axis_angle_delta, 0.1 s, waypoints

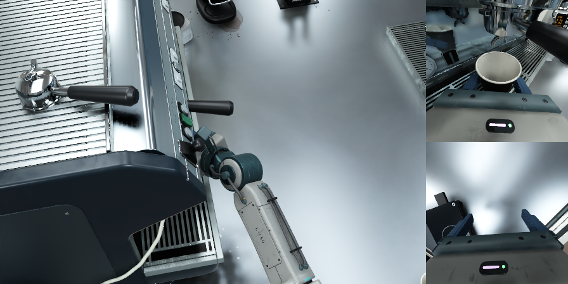R 723 -246 63, 12 24 -96, 64 -76 -11, 110. L 852 649 227, 74 61 -30, 64 -77 0, 66. Camera 124 610 1106, 63 -4 -77, -16 -98 -8

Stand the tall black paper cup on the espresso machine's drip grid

right position: 0.0 0.0 0.0; rotation: 0.90 -0.38 0.20 0.1
left position: 4.3 3.5 -0.1; rotation: 0.04 -0.38 -0.92 0.1; gripper: 6.5
